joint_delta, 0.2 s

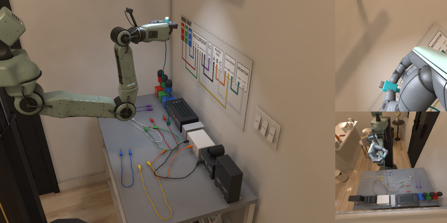R joints -17 66 118 14 -97 93, 666 291 1496, 36 93 -3, 93 -36 -7, 6, tips 23 38 128, 24 72 131, 8 54 76, -13 52 67. Torso joints 566. Base. Camera 612 -1149 1894, 3 85 -52, 100 -4 -1

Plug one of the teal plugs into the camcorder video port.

R540492518501487505494t501511496i502489495m500499501r500500500 B500500500
